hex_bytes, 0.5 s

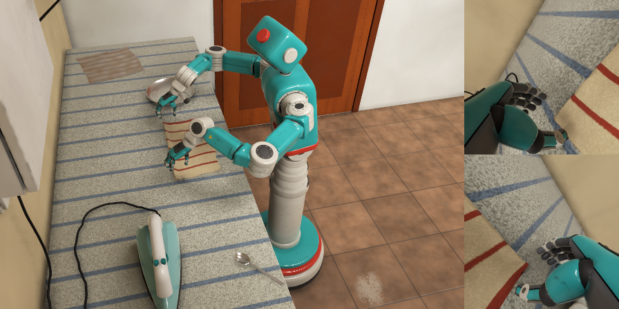R -227 945 1277, 0 100 0, -97 0 -24, 40, tips 10 6 82, 14 56 83, 3 56 83, -8 56 80, -18 55 73. L -164 943 1016, 0 100 0, 97 0 23, 40, tips 10 -6 82, 14 -55 82, 3 -56 82, -8 -56 80, -18 -54 73. Camera 994, 0 66 75, 100 -1 0

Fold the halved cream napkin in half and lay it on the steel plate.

86D80B7D68067FF68E5ED80080080080080080080080080080080080080080080086D8427D98008019725D5800800800800800800800800800800800800800800800
